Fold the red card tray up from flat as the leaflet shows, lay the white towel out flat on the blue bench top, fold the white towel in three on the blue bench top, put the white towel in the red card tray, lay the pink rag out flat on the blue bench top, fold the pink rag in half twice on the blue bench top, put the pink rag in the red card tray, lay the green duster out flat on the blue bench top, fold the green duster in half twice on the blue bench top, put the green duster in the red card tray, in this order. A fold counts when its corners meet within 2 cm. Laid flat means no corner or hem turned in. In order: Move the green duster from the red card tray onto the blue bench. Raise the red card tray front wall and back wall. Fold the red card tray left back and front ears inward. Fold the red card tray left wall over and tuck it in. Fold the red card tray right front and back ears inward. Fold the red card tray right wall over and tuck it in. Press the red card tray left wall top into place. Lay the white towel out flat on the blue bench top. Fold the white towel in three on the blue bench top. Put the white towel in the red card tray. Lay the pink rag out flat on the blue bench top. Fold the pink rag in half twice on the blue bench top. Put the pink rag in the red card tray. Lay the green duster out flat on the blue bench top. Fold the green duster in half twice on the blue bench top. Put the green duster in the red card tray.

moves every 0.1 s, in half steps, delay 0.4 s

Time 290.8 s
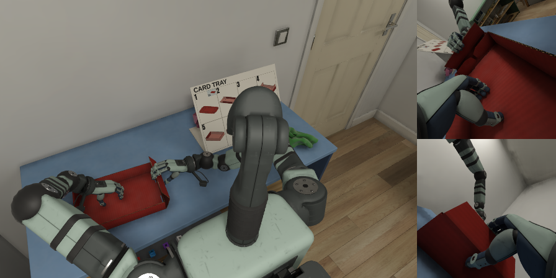C545 R454711404421550465454413480053t512498605i517565605m504562604r490565602e560676418 L411726390501600502415501448048t513491605i517430605m503430605r489430602e409633328

Rt500495499i500507500m500508501r500507500
Rt500494498i500514500m500514501r500514500
Rt500494498i500516500m500520501r500517499
Rt501495498i500513500m500517500r500517499
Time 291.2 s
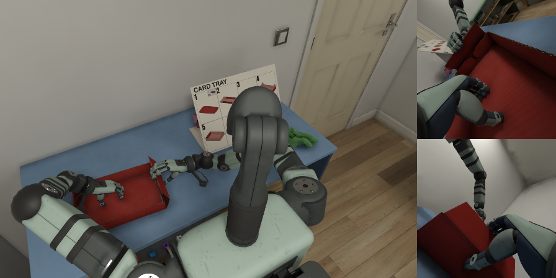C545 R453711404421550465454413480058t512496605i517567605m504566604r490567603e560676418 L411726390501600502415501448048t513491605i517430605m503430605r489430602e409633328

hold
Ri500505499
Rm500502500
Rt500502501
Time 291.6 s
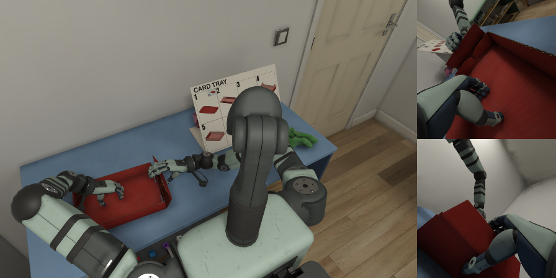C545 R453711404421550465454413480080t512488603i517585605m503585606r490585602e560676418 L411726390501600502415501448048t513491605i517430605m503430605r489430602e409633328

Rt500503501 Lt502496500
hold
Rt500503501
hold
Rt500503501
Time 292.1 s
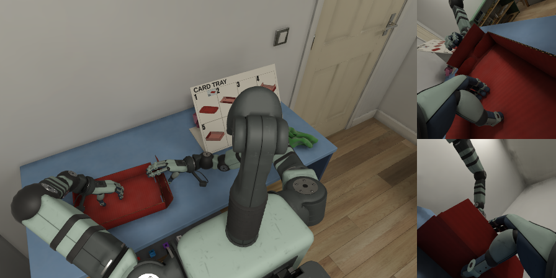C545 R453711404421550465454413480080t513487602i518589604m503590605r490590602e560677418 L411726390501600502415501448048t513491605i517430605m503430605r489430602e409633328

hold
hold
Lt501496500
hold
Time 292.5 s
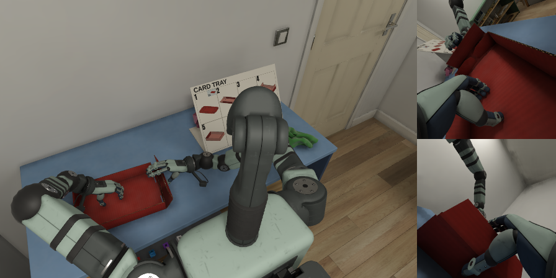C545 R453711404421550465454413480080t513488603i518589604m503590605r490590602e560677418 L411726390501600502415501448048t513491604i517430605m503430605r489430602e409633328

Rt500503500
hold
hold
Rt500503501
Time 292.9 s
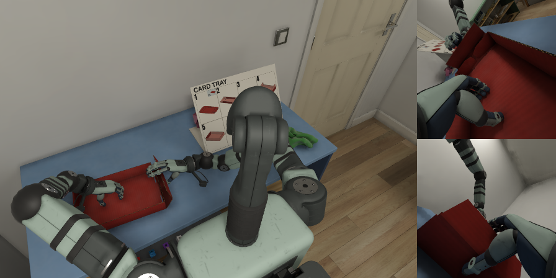C545 R453711404421550465454413480080t513489603i518589604m503590605r490590602e560677418 L411726390501600502415502448048t513491604i517430605m503430605r489430602e409633328

Rt500504501
hold
Rt500504501 Lt501495500
hold
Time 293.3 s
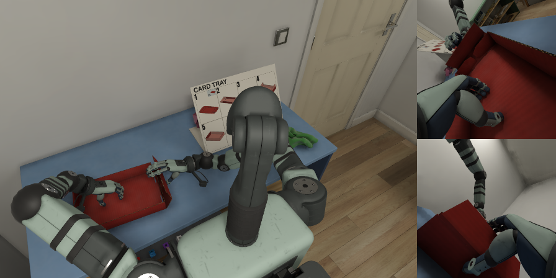C545 R453711404421550465454413480080t513491603i518589604m503590605r490590602e560677418 L411726390501600502415502448048t513491604i517430605m503430605r489430602e409633328

Rt500501500
Lt501495501
hold
Lt501494501
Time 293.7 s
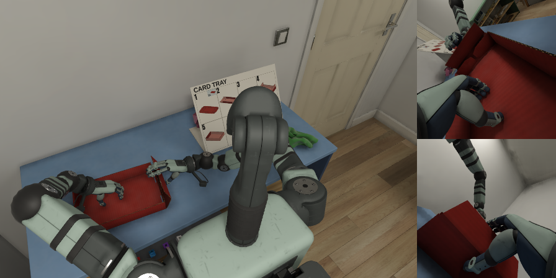C545 R453711404421550465454413480080t513493603i518589604m503590605r490590602e560677418 L411726390501600502415502448048t513491604i517430605m503430605r489430602e409633328

hold
hold
hold
Lt502495500
hold
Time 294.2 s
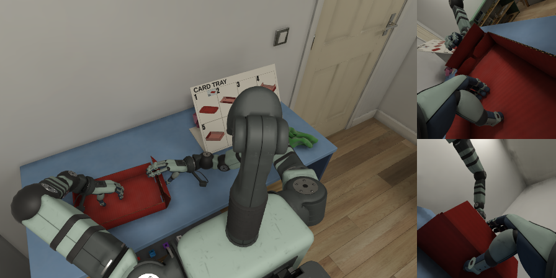C545 R453711404420550465454413480080t513493603i518589604m503590605r490590602e560677418 L411726390501600502415501448048t513491605i517430605m503430605r489430602e409633328

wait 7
Lt501496500
hold
Rt501502501
hold
hold
Rt500501500
hold
hold
R509490502i500498501m500498500r500498500
R518482506i500499500m500499500r500500501
R530480513r500500501
R539478517t500499500i500501500m500501500r500501500
R544478520t500497500
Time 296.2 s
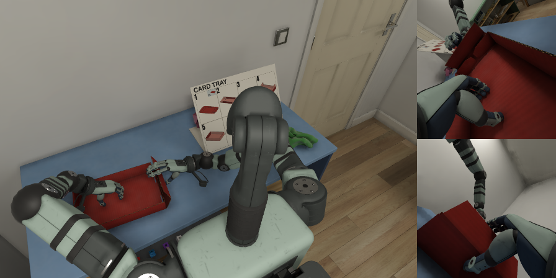C545 R454711404421550465454413480080t513493603i518589604m503590605r490590602e561676419 L411726390501600502415502448048t513491604i517430605m503430605r489430602e409633328

R548482519t499504501i500495501m500498500r500498499
R546490517502500493500i500492501m500495500r500495500
R539500515505500488500t500507501i500492501m500494500r500494500
R527508510505500488500t500506500i500492500m500492500r500492500
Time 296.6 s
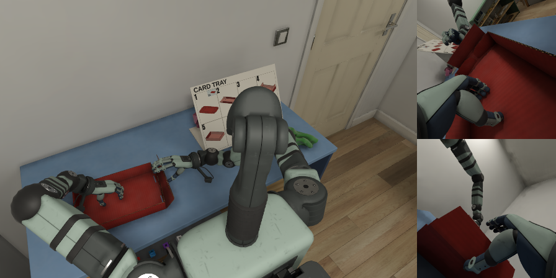C545 R461706407420550465454413480080t513493603i517589604m503589605r490590603e569671419 L411726390501600502415502448048t513491604i517430605m503430605r489430602e409633328

R516510504504498493500t500506500m500491500r500491500
R506516500t500508500i500493500m500489500r500490500
R500522500t500510500i500492500m500489500r500489500
R496528499t500506500i500490500m500489500r500489500
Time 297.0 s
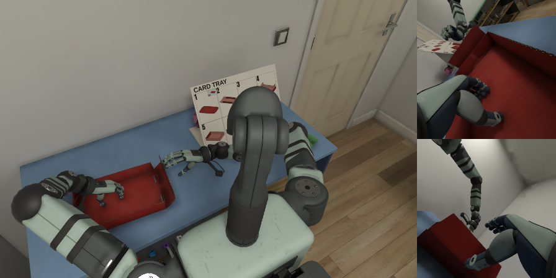C545 R470705411423555467450416478071t513498605i517581605m503584605r490585602e576666420 L411726390501600502415501448048t513491604i517430605m503430605r489430602e409633328

R493532498t500505500i500495500m500495500r500495500
R491530496t500504500i500496500m500496500r500496500
R493522496t500504500m500498500
R495512497t500508499i500494499m500496499
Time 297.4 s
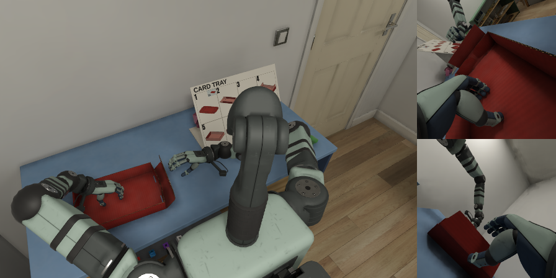C545 R472709411425557467448418477051t513508605i517571605m503571605r490572602e575668419 L411726390501600502415501448048t513491604i517430605m503430605r489430602e409633328

R498504499t499500500i500499500m500499500
Rt500503500i500498500m500498500
Rt500498500i500502500m500501500
R498500499t500499500
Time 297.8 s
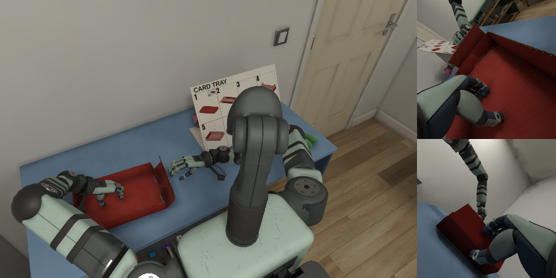C545 R470715411425557467448418477041t513512605i517566605m504566605r490567602e572671419 L411726390501600502415501448048t513491604i517430605m503430605r489430602e409633328

R489500497
R480498493 Lt502496500
R472496488
R470494487
R472498486
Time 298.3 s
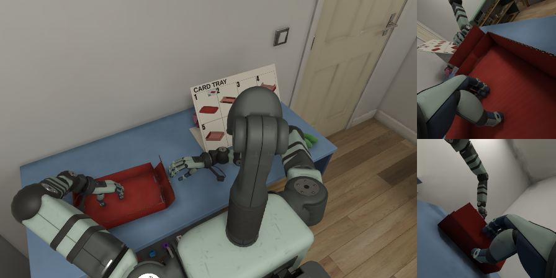C545 R469715410425557467448418477039t512514604i517565605m504565605r490567602e571671419 L411726390501600502415501448048t513491604i517430605m503430605r489430602e409633328

R474502486
R478504487
R481506488e487514497
R479506491497502505500
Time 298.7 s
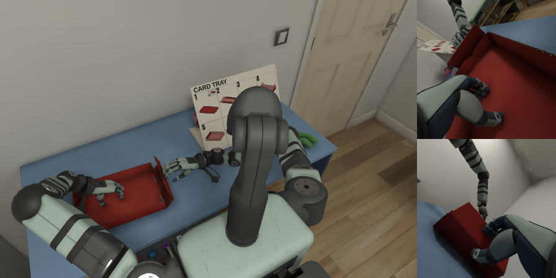C545 R463714408425557467448418477039t512513604i517565605m504566605r490567602e567672420 L411726390501600502415502448048t513491604i517430605m503430605r489430602e409633328

R477504491496502507500
R482500492501500498500 Lt502495500
R488496495507500486500
R490494494508500482500m500499500
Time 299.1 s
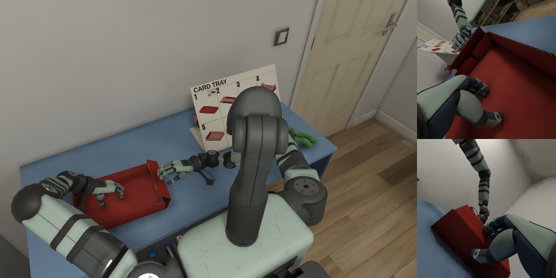C545 R459715406424555467449417478040t512513604i517566605m504566605r490567602e564675419 L411726390501600502415502448048t513491604i517430605m503430605r489430602e409633328

R490496494508500482500m500499501 Lt501495501
R490496494510500481500
R491498496509500479500 Lt501494501
R491498496507500480500
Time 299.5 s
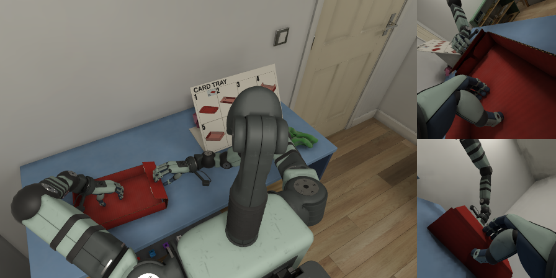C545 R456715404428561469444421476039t512513604i517566605m504566605r490566602e561671420 L411726390501600502415502448048t513491604i517430605m503430605r489430602e409633328

R491498496507500480500
R491500496509500479500m499499500
R491500496510500481500
R491500496510500481500
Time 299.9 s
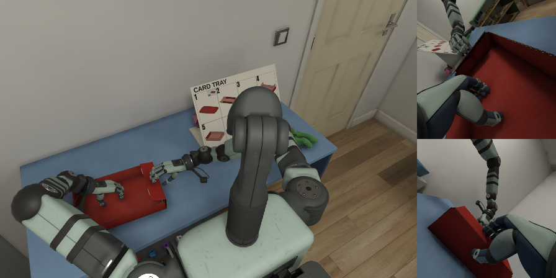C545 R454715404437573473433432471039t512513604i517566605m504565606r490566602e559662421 L411726390501600502415502448048t513491605i517430605m503430605r489430602e409633328

R491502496508500482500 Lt502495500
R493500498505500486500m500500499
hold
hold
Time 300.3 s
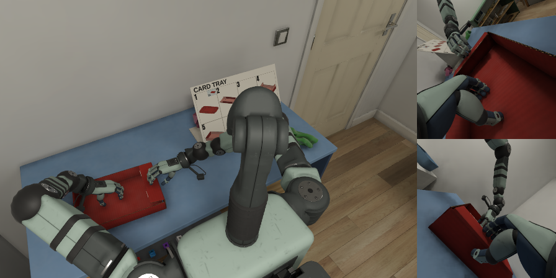C545 R452715403449583478424445467039t512513604i517566605m503565606r490566602e555653421 L411726390501600502415501448048t513491605i517430605m503430605r489430602e409633328

Rm501501500
R500502500502500500500 Lt502496500
R495506497505500486500
R493510496510500475500
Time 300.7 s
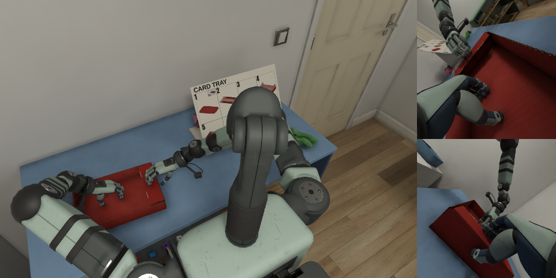C545 R452715403454587480421450466039t512513604i517566605m503565605r490566602e553650420 L411726390501600502415501448047t513491605i517430605m503430605r489430602e409633328

R493514498509500479500 Lt501496500
R495516497m500500501
R501520498499500504500
R504522499496500509500t500502500m500501500r500498500
R504514501500500500500t501506499i500497500m500498499r500495500
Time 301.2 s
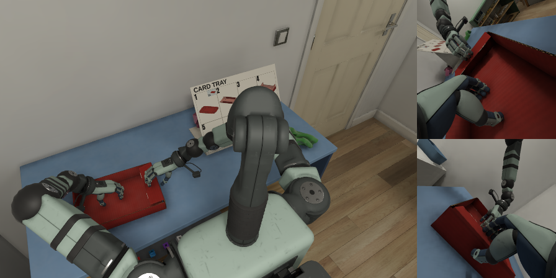C545 R451717403464592485416461463040t512513604i517566605m504566605r490566602e548645419 L411726390501600502415501448048t513491605i517430605m503430605r489430602e409633328

R500506500507500486500t501508499i500496500r500494500e486488495
R498502499509500479500
R498502499509500477500t500504500i500496500m500498500r500499500
R500504498509500479500t500503500m500497500r500499500
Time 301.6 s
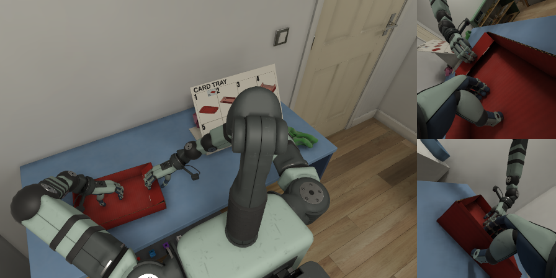C545 R451721402463591484416459464039t512514604i517566605m504567605r490566602e548649419 L411726390501600502415501448048t513491604i517430605m503430605r489430602e409633328

R502506500508500482500t500503500i500497500
R502504500505500488500t500503500i500497500m500497500
R500502500t500503500i500496500r500499500
Rm500498500
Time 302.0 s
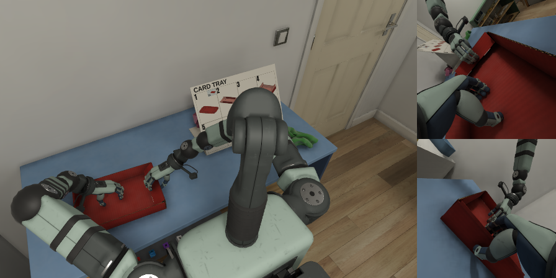C545 R451722403477597490411474461029t513521604i517562605m504564605r490561602e542643417 L411726390501600502415502448048t513491604i517430605m503430605r489430602e409633328

Rt500504499i500496499m500497500
Rt500505499i500495499m500497500r500499500
Rt500506499i500495499m500497500
Rt500507499r500499500
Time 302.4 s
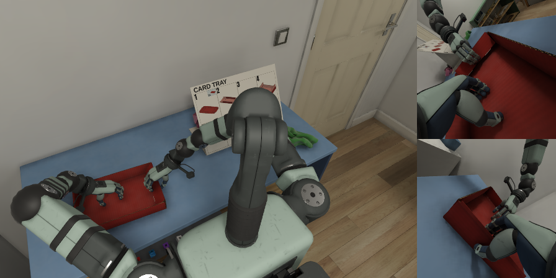C545 R452722403483598493410482461024t513523604i517560605m504561605r490560602e540641416 L411726390501600502415502448048t513491604i517430605m503430605r489430602e409633328

Rt500504499
Rt500502500i500498500
Rt499500500i500499500
Rt499500500
